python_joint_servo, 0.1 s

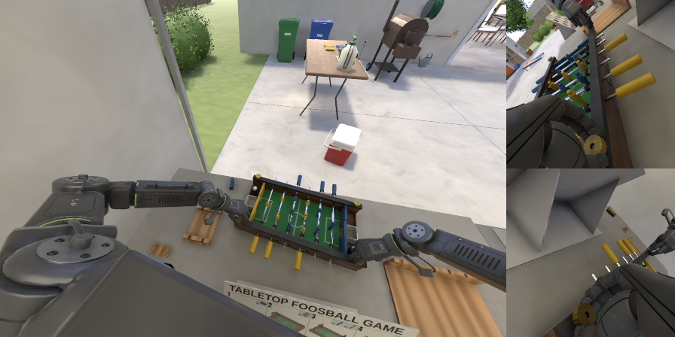R joints 75 55 -119 86 131 -50 -109, 400 -259 100, 0 -1 -100, -39 92 -1, 17, tips 11 23 104, 20 53 105, 6 52 104, -8 34 51, -18 33 45. L joints 37 63 -77 109 72 -31 -27, 385 189 101, 0 0 -100, -41 91 0, 18, tips 13 -25 104, 20 -54 105, 6 -56 105, -8 -36 47, -18 -35 43. Torso joints 860. Base. Camera 128 28 748, 62 24 -75, 36 -93 0
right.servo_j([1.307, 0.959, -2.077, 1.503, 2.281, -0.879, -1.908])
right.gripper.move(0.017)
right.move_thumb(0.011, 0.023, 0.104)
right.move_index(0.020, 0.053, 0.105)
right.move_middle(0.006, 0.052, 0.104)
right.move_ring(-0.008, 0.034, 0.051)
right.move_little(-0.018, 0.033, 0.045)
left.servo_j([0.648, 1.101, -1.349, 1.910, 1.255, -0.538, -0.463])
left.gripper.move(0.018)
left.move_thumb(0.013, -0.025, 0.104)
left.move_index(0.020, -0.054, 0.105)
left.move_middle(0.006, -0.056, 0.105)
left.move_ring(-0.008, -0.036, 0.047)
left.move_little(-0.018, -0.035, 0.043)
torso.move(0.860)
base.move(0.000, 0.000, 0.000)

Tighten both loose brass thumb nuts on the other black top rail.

right.servo_j([1.315, 1.108, -2.137, 1.698, 2.260, -0.449, -1.471])
right.gripper.move(0.003)
right.move_thumb(0.015, 0.038, 0.100)
right.move_index(0.018, 0.045, 0.102)
right.move_middle(0.005, 0.048, 0.103)
right.move_ring(-0.008, 0.034, 0.050)
right.move_little(-0.017, 0.033, 0.045)
left.servo_j([0.647, 1.099, -1.350, 1.907, 1.254, -0.536, -0.463])
left.gripper.move(0.003)
left.move_thumb(0.014, -0.038, 0.100)
left.move_index(0.019, -0.048, 0.103)
left.move_middle(0.005, -0.050, 0.103)
torso.move(0.861)
